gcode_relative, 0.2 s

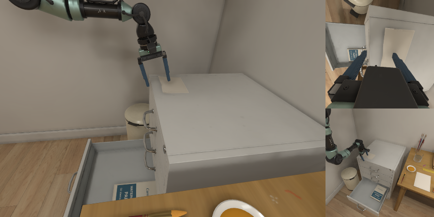R 300 -225 760, 18 -19 -96, 66 -70 26, 78. Camera -173 -574 1028, 68 46 -57, 58 -81 5

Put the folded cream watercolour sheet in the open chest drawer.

G91 G1 X0.0 Y0.1 Z0.0 A-0.3 B-0.1 C0.2 S78.1
